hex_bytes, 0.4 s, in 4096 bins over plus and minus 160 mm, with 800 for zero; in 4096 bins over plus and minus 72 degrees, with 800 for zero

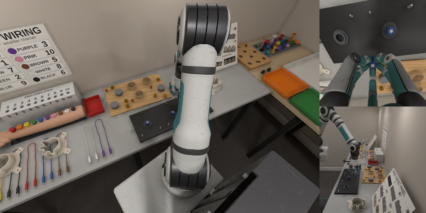R 108 714 619, -1 100 0, -80 0 59, 18, tips 0 -17 146, 16 -5 146, 10 14 147, -10 14 146, -16 -5 147. Base. Head -37 54. Camera 816, 0 81 59, 100 0 0

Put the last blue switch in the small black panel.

5F140E8497FD801777FAC800800800800800800800800800800800800800800800800800800800800
